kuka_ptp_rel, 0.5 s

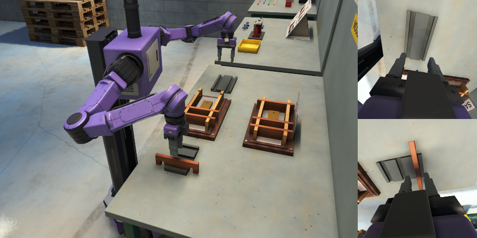R joints 133 115 60 129 -45 -138 79, 321 -454 103, 0 0 -100, -17 -98 0, 36. L joints 66 60 132 112 -33 -149 -173, 462 283 162, 0 0 -100, 98 -17 0, 60. Torso joints 725. Base. Camera 498 -1256 765, -17 82 -55, 98 18 -3

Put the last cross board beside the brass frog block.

R: PTP_REL {A1 3.26, A2 5.05, A3 -11.85, A4 -0.37, A5 -15.66, A6 8.92, A7 -8.71}
L: PTP_REL {A1 -0.06, A2 0.03, A3 0.05, A4 0.00, A5 -0.03, A6 0.02, A7 -0.06}
